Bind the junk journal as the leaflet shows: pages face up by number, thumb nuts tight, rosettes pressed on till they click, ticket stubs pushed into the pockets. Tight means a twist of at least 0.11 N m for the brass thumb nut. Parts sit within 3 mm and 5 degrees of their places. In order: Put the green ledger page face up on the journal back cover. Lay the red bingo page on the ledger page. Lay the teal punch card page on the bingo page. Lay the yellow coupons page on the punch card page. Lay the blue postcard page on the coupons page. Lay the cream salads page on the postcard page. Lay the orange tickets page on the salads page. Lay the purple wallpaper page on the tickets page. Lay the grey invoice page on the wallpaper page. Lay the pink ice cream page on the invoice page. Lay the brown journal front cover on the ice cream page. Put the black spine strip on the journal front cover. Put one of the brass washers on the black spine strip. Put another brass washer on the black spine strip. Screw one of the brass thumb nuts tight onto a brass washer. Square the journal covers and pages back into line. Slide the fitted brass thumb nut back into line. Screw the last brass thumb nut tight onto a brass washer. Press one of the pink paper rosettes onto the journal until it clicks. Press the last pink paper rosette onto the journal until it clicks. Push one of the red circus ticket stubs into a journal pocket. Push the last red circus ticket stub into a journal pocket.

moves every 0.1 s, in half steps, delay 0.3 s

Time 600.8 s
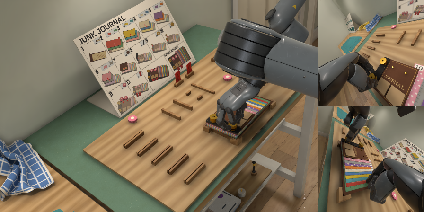C537 R551684494484599497402484490000t523542581i524549624m506543575r487540567e635583540 L530676451502600501597498525019t518472624i525438624m506435625r486457556e528581388

L501500497502564499500
L501500497502564499500
L501500497502564499500
L501500497502558499500t500480494
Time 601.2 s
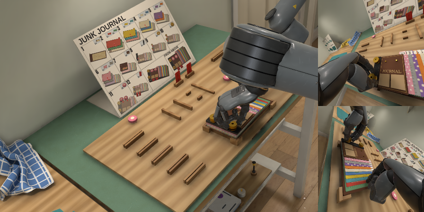C537 R551684494484599497402484490000t523542581i524549625m506543575r487540567e636583540 L530676451502600500598498478019t518472624i525438624m506436625r486457556e529580375

L501502497500550500500e517502450
L499500498500540500500
L499500498502528499500
L498500497502518499500t500481494
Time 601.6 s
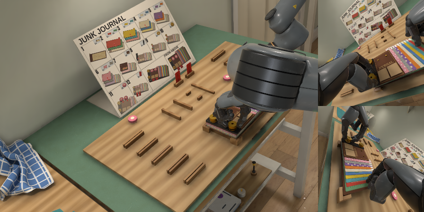C537 R551684494484599497402484490000t523542581i524549624m506543575r487540567e636583540 L529676451502600499579498438018t518472624i525438624m506435625r486457556e532581363

hold
hold
hold
Lt500484495i499507498m500508497r500501501
